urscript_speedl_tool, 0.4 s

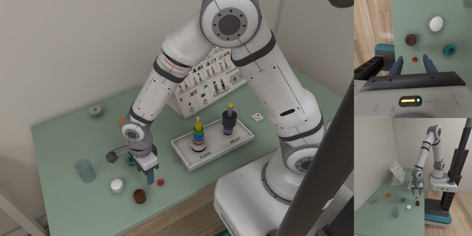R -151 719 475, -5 100 -3, -59 0 81, 54. Base. Camera 1627, -5 70 71, 100 7 0

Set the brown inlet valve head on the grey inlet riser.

speedl(in_tool([0.077, -0.012, 0.098, 0.00, -0.14, -0.07]), a=5)
rq_move(130)
set_base([0.000, 0.000, 0.000])
